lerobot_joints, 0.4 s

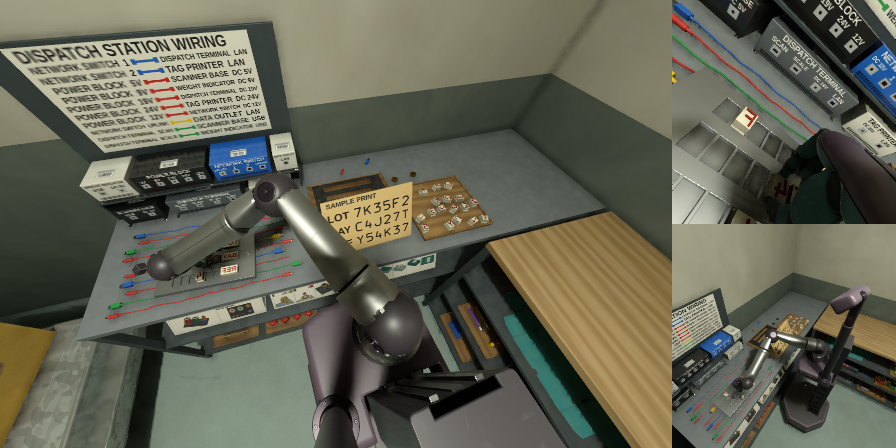R joints -26 76 58 74 76 -76 -71, 484 453 37, 0 -6 -100, 99 -12 1, 12, tips 15 28 124, 15 65 126, 7 45 62, -10 43 56, -22 42 51. Torso joints 757. Base. Camera 11 133 771, 53 -18 -83, -32 -95 0
{"j1.pos": -25.6, "j2.pos": 76.1, "j3.pos": 57.6, "j4.pos": 73.9, "j5.pos": 76.4, "j6.pos": -76.1, "j7.pos": -71.0, "grip.pos": 13, "thumb_x.pos": 15.2, "thumb_y.pos": 27.6, "thumb_z.pos": 123.8, "index_x.pos": 15.4, "index_y.pos": 65.0, "index_z.pos": 125.8, "middle_x.pos": 6.8, "middle_y.pos": 45.3, "middle_z.pos": 62.4, "ring_x.pos": -10.0, "ring_y.pos": 42.9, "ring_z.pos": 56.2, "little_x.pos": -21.9, "little_y.pos": 42.0, "little_z.pos": 50.6, "t1.pos": 757.1, "forward.pos": 0.0, "left.pos": 0.0, "turn_left.pos": 0.0}

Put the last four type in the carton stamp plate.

{"j1.pos": -25.4, "j2.pos": 76.0, "j3.pos": 57.8, "j4.pos": 74.1, "j5.pos": 76.6, "j6.pos": -75.8, "j7.pos": -71.0, "grip.pos": 12, "thumb_x.pos": 15.2, "thumb_y.pos": 26.5, "thumb_z.pos": 123.8, "index_x.pos": 15.4, "index_y.pos": 66.0, "index_z.pos": 125.8, "middle_x.pos": 6.7, "middle_y.pos": 45.3, "middle_z.pos": 62.4, "ring_x.pos": -10.1, "ring_y.pos": 43.1, "ring_z.pos": 56.1, "little_x.pos": -21.6, "little_y.pos": 42.1, "little_z.pos": 50.5, "t1.pos": 757.1, "forward.pos": 0.0, "left.pos": -0.1, "turn_left.pos": 0.0}
